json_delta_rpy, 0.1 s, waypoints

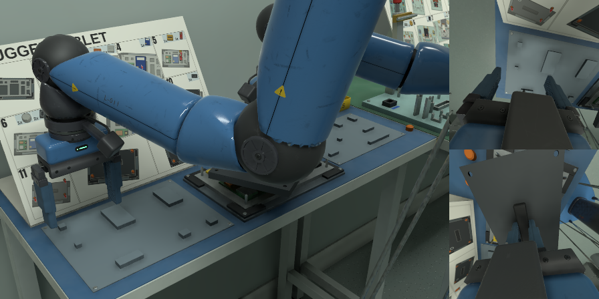R 412 -6 74, 1 0 -100, -90 -43 -1, 21. L 457 349 67, 0 0 -100, -1 -100 0, 94. Base. Camera -173 591 487, 69 -57 -45, -64 -77 0

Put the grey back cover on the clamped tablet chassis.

{"right": {"position": {"x": 8.4, "y": 0.8, "z": -2.0}, "rotation": {"roll": -0.1, "pitch": 0.2, "yaw": -17.4}, "grip": 0.00}, "left": {"position": {"x": -0.2, "y": 0.1, "z": -0.4}, "rotation": {"roll": 0.0, "pitch": 0.2, "yaw": -0.2}}, "base": {"forward": -0.4, "left": -0.3, "turn_left": 0.0}}
